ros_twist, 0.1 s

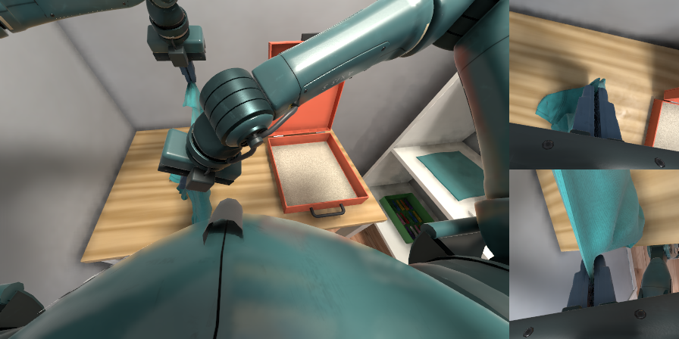R 296 97 255, 17 52 -84, 0 -85 -53, 3. L 610 102 314, 40 3 -92, -1 -100 -3, 3. Base. Camera 103 -10 534, 60 -8 -80, -13 -99 0

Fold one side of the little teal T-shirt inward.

right_twist: {linear: {x: 0.000, y: 0.000, z: 0.000}, angular: {x: 0.00, y: 0.00, z: 0.00}}
right_gripper: {position: 0.005}
left_twist: {linear: {x: 0.000, y: 0.000, z: 0.000}, angular: {x: 0.00, y: 0.00, z: 0.00}}
left_gripper: {position: 0.000}
cmd_vel: {linear: {x: 0.000, y: 0.000}, angular: {z: 0.00}}
